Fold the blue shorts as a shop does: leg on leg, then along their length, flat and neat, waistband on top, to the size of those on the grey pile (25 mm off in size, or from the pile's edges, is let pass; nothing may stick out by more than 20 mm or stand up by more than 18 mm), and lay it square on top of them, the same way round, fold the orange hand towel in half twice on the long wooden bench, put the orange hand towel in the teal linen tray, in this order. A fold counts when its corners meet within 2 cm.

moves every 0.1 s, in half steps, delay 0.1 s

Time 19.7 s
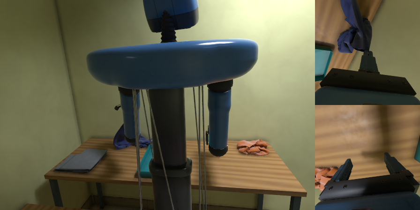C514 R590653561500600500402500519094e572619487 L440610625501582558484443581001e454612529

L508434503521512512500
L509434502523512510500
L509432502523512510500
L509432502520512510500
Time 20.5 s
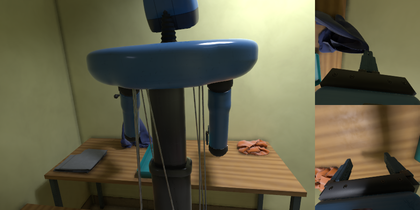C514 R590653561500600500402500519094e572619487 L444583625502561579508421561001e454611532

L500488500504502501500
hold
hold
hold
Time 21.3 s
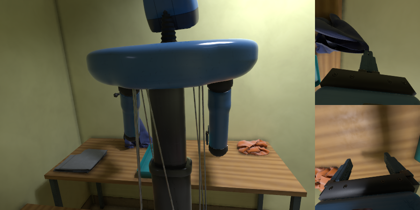C514 R590653561500600500402500519094e572619487 L444580626503558581510419558001e453611532

hold
hold
hold
hold
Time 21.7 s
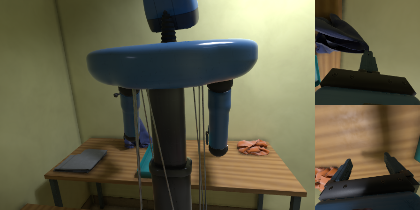C514 R590653561500600500402500519094e572619487 L444580626503558581510419558001e453611532

hold
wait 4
R507498501503500500481
R519498502
R539498502507500498500
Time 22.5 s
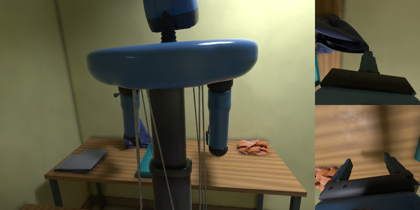C514 R590653561500600500402500519094e572619487 L444580626503558581510419558001e453611532

R556498503511500499500
R565500505514500498500
R571500507517500495500
R575498508517500495500
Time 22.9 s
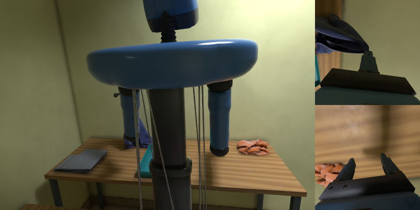C514 R602652562501600508402499519075e574619486 L444580626503558581510419558001e453611532

R577496509515500497500
R578496511517502495500
R580498512517502495500
R580498512517500495500
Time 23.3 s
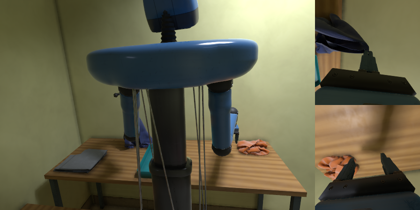C514 R616652564503598519402499519075e577619486 L444580626503558581510419558001e453611532

R579498509517500495500
R579496506515500497500
R578496505515500497500
R570496504514502495500
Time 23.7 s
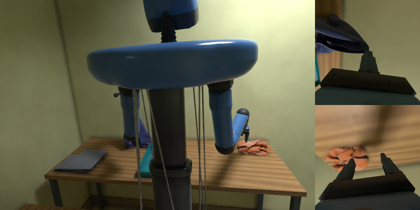C514 R636652566506595532402499519075e583618488 L444580626503558581510419558001e453611532

R559496503512502497500
R542496502510500497500
R524496501
R512498501501500498500
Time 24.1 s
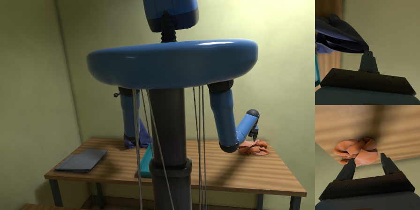C514 R648651567508591540402499520075e588616490 L444580626503558581510419558001e453611532

hold
hold
R498498499
hold
R500504500
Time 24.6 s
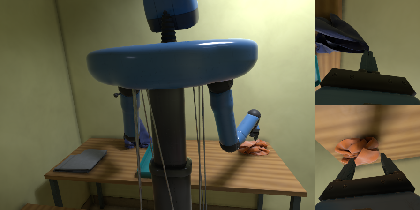C514 R651651567508591541402500520075e589616490 L444580626503558581510419558001e453611532

R502510504
R502518507
R505524509
R507530511
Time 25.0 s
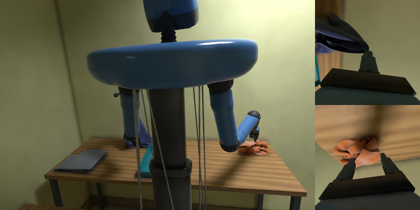C514 R651654568508591541402500520075e589616491 L444580626503558581510419558001e453611532

R507532511
R507534511
R507536513
R507536513503500500500
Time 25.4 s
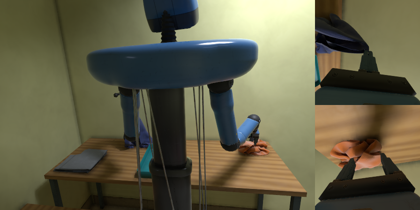C514 R652660571508591541402500520075e590615492 L444580626503558581510419558001e453611532

R506532512
R505528509
R505526509
R503518505
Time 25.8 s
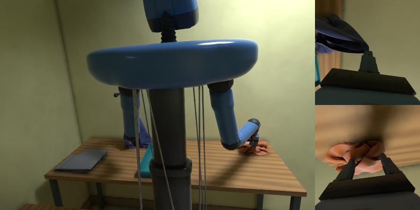C514 R654669574508590542402500520075e591615493 L444580626503558581510419558001e453611532

R502510501
R502504501
hold
hold
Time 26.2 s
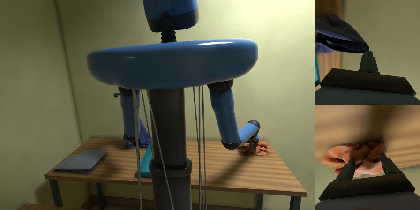C514 R654671575508590542402500520075e592614494 L444580626503558581510419558001e453611532

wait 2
R500500500500500500490
R500500500500500500490
R500498500500500500490
R500498497500500500490
R500500497500500500490
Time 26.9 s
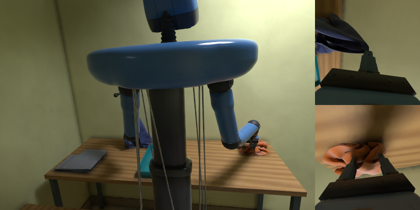C514 R654671575508590542402500520060e592614494 L444580626503558581510419558001e453611532

R500500500500500500490
R500500500500500500490
R500498500500500500490
R500500500500500500490
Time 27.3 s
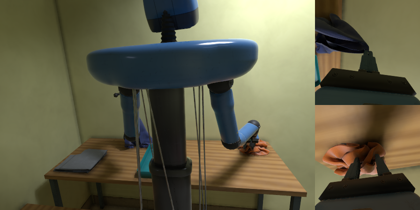C514 R654671575508590542402500520040e592614494 L444580626503558581510419558001e453611532

R500500500500500500490
R500498500500500500490
R501498498500500500490
R501500498500500500490
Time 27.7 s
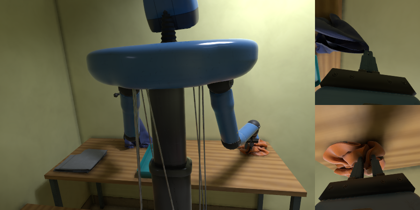C514 R654671575508591542402500520020e592614494 L444580626503558581510419558001e453611532

R498500499500500500490
R500498500500500500492
R500500500500500500494
R500500500500500500495
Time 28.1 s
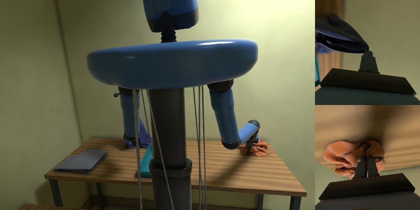C514 R654671575508591542402500520009e592614494 L444580626503558581510419558001e453611532

R498500499500500500495
R501498498500500500495
hold
hold
R500500500
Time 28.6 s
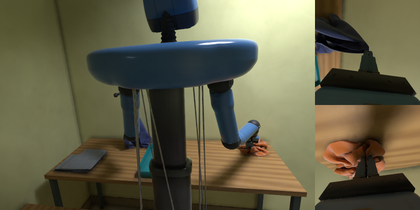C514 R654671575508591542402500520009e592614494 L444580626503558581510419558001e453611532

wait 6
R500490500
R499480502
R498466503503500500500
R498450503506500499500
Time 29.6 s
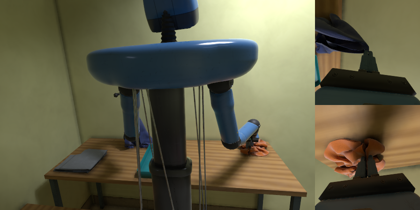C514 R654669575508591542402500520009e592614494 L444580626503558581510419558001e453611532

R496434505
R493426509504502498500
R492424514506500499500
R489424514506500499500
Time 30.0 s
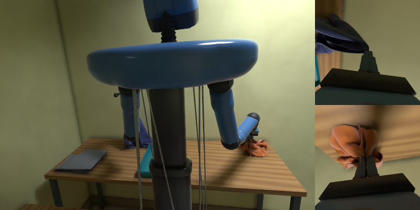C514 R653655576510589545402501520009e591614494 L444580626503558581510419558001e453611532

R488422516506500499500
R486422517506500499500
R484424520508498499500
R483428522513498500500
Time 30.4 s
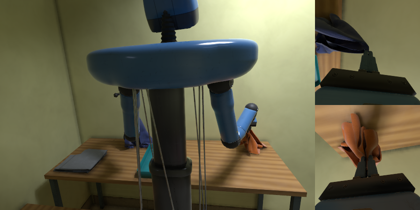C514 R651638580510587548402501520009e593614497 L444580626503558581510419558001e453611532

R478430521514498498500
R473430522514496498500
R469432524514496498500
R465432528514498498500
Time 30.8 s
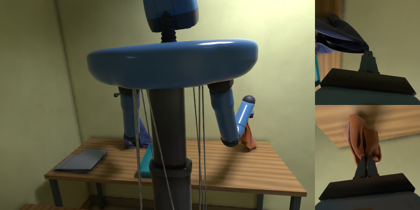C514 R646623585510582556402500518009e593613499 L444580626503558581510419558001e453611532

R461436528514498498500
R458438528514496498500
R455440528514496498500
R452440529514496498500
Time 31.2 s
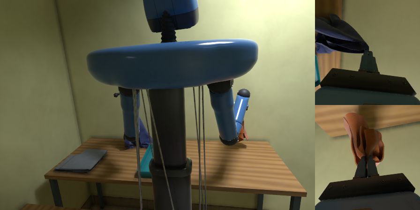C514 R637609591511575565401500516009e592612502 L444580626503558581510419558001e453611532

R449444529514496498500
R447448532514496498500
R443454534517496498500
R438460533517496498500
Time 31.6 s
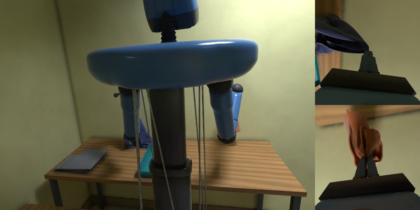C514 R628598597510569571401500514009e590611506 L444580626503558581510419558001e453611532

R434468532513496500500
R430474531508494499500
R429478528508494499500
R431482527507492501500
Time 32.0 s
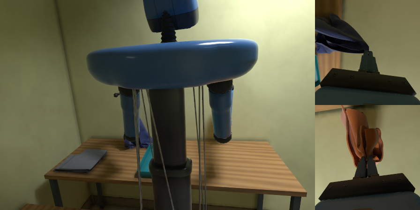C514 R612589605508561579401500511009e585611508 L444580626503558581510419558001e453611532

R428484527504492501500
R426484526506494499500
R426484523506494499500
R427484522504494501500
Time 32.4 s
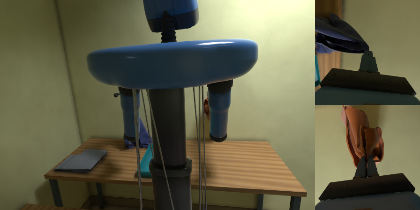C514 R598586611505558581400500507009e579611511 L444580626503558581510419558001e453611532

R427486519504494501500
R426490516506492499500
R424492516506492499500
R422492518504494501500
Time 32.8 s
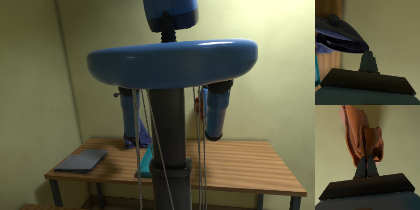C514 R579583616501555584400500502009e573610514 L444580626503558581510419558001e453611532

R423490521504494501500
R424490522504494501500
R423494521504494501500
R424496516506496499500
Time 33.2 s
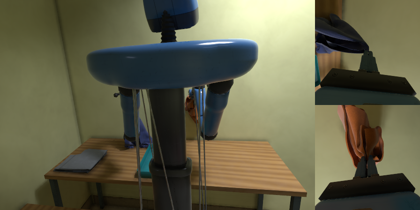C514 R564581620498553585400500498009e566609516 L444580626503558581510419558001e453611532

R432496513504496498500
R441496510503496500500
R459496506502496501500
R476498501502496501500
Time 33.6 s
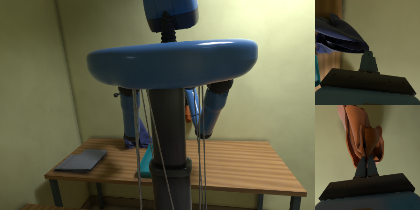C514 R547581624496550586400500495009e560607518 L444580626503558581510419558001e453611532

R490498500
hold
R500498500
hold
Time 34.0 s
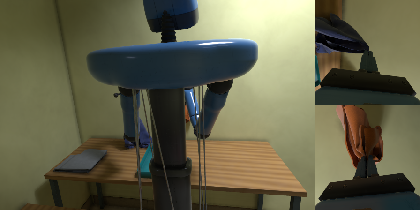C514 R544581625495550586400500494009e559607518 L444580626503558581510419558001e453611532

hold
hold
hold
hold
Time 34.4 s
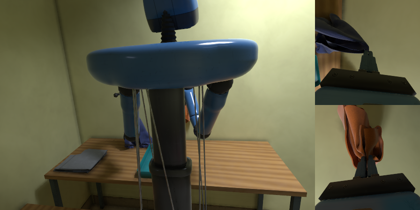C514 R544581625495550586400500494009e559607518 L444580626503558581510419558001e453611532

hold
hold
hold
hold
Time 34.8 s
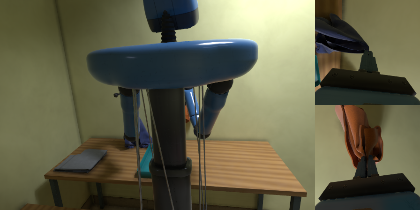C514 R544581625495550586400500494009e559607518 L444580626503558581510419558001e453611532

hold
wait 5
R496504499
R490510500500498500500
R480520500498496499500
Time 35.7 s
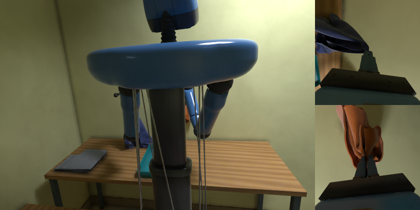C514 R544581625495550587400500494009e559607518 L444580626503558581510419558001e453611532

R470528499498494499500
R463538502497494500500
R458542502496492499500
R458546502496492499500
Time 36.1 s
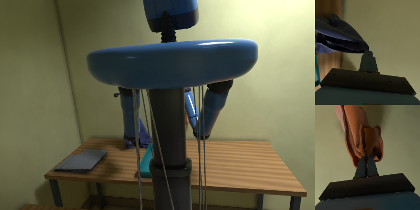C514 R539586625493551586400500491009e558608515 L444580626503558581510419558001e453611532

R460548502497492500500
R460550502497490500500
R463550502496490499500
R467552500496492499500
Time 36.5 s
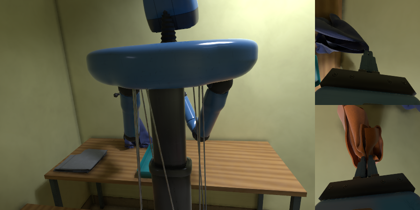C514 R529597626488554583401500486009e556609513 L444580626503558581510419558001e453611532

R469554501496494499500
R470554502496494499500
R472556501496494499500
R474558500494494498500
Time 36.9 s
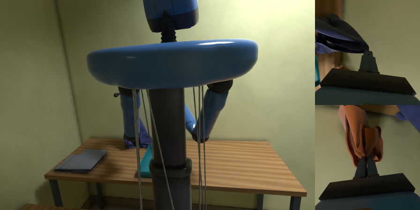C514 R522609627484557581402500481009e555610511 L444580626503558581510419558001e453611532

R476558501494494498500
R478558503496494499500
R476560501494494501500
R477558500493494499500
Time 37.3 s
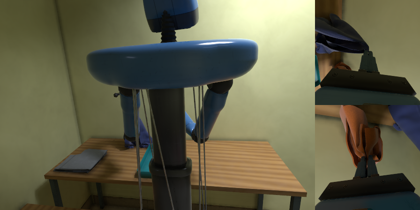C514 R516624627482561577403501476009e554610510 L444580626503558581510419558001e453611532

R477556500494494498500
R476558501497494498500
R478558503498496499500
R478556503497496500500
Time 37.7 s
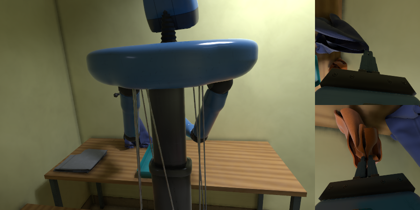C514 R510637628479565574404501473009e553610511 L444580626503558581510419558001e453611532

R478556503497496500500
R479556504498496499500
R479556504498496499500
R480550502497496500500
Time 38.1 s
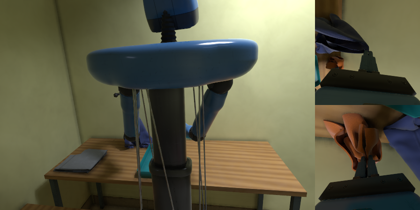C514 R505650629478566572404501470009e551608513 L444580626503558581510419558001e453611532

R483544499
R488532499500496500500
R493518499
R497508500
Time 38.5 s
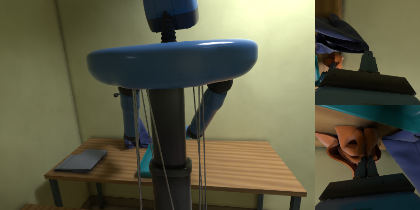C514 R502660630477567571405500468009e548606516 L444580626503558581510419558001e453611532

hold
hold
R501498498500500500540
R501498498500500500540
R500498500500500500540
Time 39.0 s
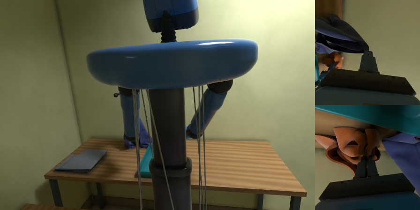C514 R501661630476567571405500468009e548606517 L444580626503558581510419558001e453611532

R500500500500500500540
R500500500500500500528
hold
hold
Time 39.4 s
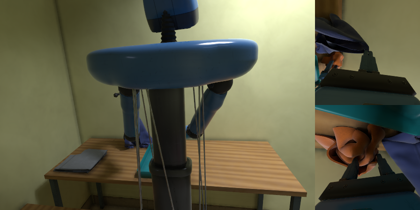C514 R501661630476567571405500468054e548605517 L444580626503558581510419558001e453611532

hold
hold
hold
hold
